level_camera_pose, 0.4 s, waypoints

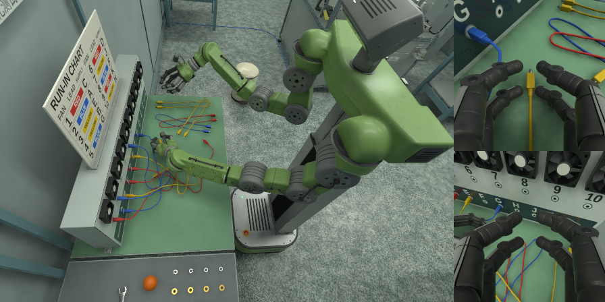R -202 722 832, -76 56 -33, -40 0 92, 15, tips 18 -15 147, 18 16 147, -18 16 147, -18 -16 147. L -224 913 656, -47 50 73, 84 0 54, 15, tips 18 16 146, 18 -16 147, -18 -16 147, -18 16 146. Base. Camera 941, 9 82 56, 99 -11 0
R449681458424556467460500592015t500500500i500500500m500500500r500500500 L444728414453550573584500554015t500500500i500500500m500500500r500500500 B500500500

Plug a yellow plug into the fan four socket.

Rt500499500r500499500 L444729414453550573584500554003t500494500i500507500m500507500r500494500
